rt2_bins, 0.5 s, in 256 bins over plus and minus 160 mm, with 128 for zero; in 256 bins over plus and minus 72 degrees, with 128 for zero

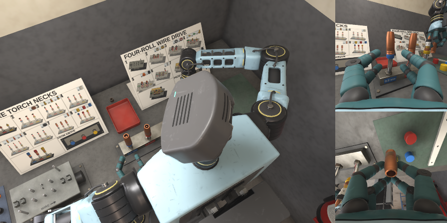R 394 -199 140, -25 5 -97, -19 -98 0, 21, tips 19 -19 130, 19 18 131, -19 5 130, -19 -6 130. L 290 150 120, 90 -38 22, -39 -92 0, 42, tips 19 29 131, 19 -30 132, -19 -29 131, -19 29 131. Base. Camera -88 165 1079, 45 -23 -86, -49 -87 -2

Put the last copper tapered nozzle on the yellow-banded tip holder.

0 115 165 191 127 128 137 241 128 128 128 128 128 128 128 128 128 128 128 128 128 128 128 128 128 128 159 128 128 128 128 128 128 128 128 128 128 128 128 128 128 128
